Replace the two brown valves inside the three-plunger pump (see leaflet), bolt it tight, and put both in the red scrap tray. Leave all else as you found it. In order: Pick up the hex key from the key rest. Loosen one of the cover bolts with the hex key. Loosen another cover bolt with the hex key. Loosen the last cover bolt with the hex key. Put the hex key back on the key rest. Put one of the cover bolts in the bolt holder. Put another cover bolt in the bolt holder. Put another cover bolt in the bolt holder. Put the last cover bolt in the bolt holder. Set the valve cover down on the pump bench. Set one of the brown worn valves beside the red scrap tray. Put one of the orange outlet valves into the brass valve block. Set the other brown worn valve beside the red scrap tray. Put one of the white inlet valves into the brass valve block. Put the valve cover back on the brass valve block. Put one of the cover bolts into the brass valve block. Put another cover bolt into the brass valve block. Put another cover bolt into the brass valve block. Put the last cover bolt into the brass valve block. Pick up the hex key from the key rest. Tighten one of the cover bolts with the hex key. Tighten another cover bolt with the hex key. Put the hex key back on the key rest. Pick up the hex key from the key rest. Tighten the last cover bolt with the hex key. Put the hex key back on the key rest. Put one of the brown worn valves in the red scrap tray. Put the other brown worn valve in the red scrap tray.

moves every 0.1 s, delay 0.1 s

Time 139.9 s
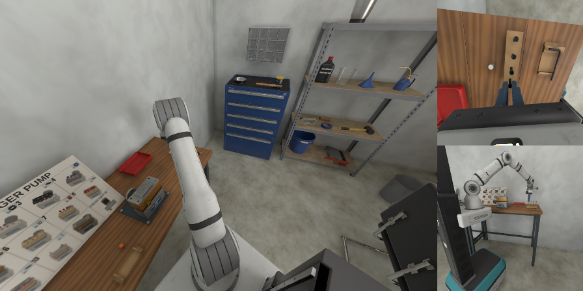C541 R427654422499600496599500485016e463556347 E449540

hold
hold
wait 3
R500489499500500500540
R500478496500500500540
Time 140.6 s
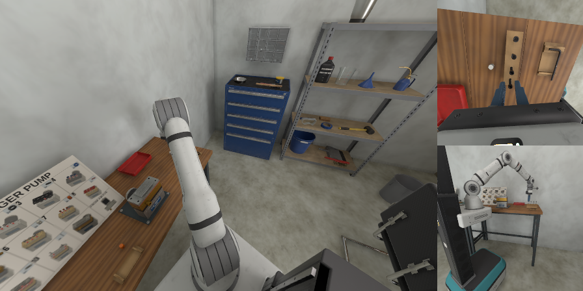C541 R427653422499600495599500485020e463556347 E449540

R500468481500501500540
R499466464500502500539
R495467450501503500500
R492472444500504500500
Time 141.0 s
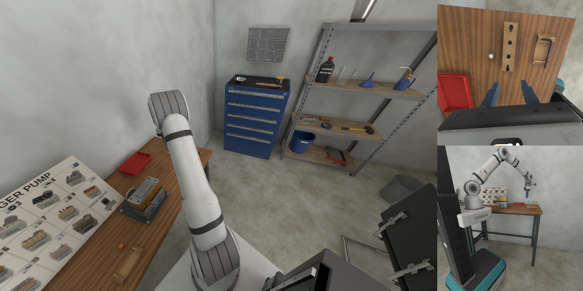C541 R426640410499600496598500482056e466544336 E449540

R491475440500504500500
R491477438500504500500
R492479436500504500500
R492483436500504500500
